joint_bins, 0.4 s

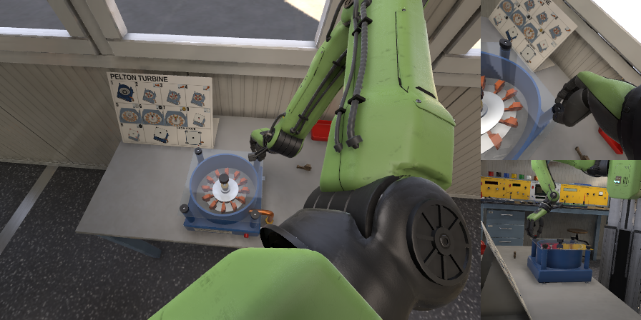R joints -64 128 131 -56 145, 386 -333 175, 0 0 -100, 94 -34 0, 18, tips 15 29 124, 24 63 126, 6 62 125, -10 43 56. Torso joints 757. Base. Head -37 57. Camera 105 -43 759, 43 -33 -84, -61 -80 0

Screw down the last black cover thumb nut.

128 127 128 128 127 89 128 121 128 128 137 128 128 137 128 128 128 129 128 128 128 128 128 128
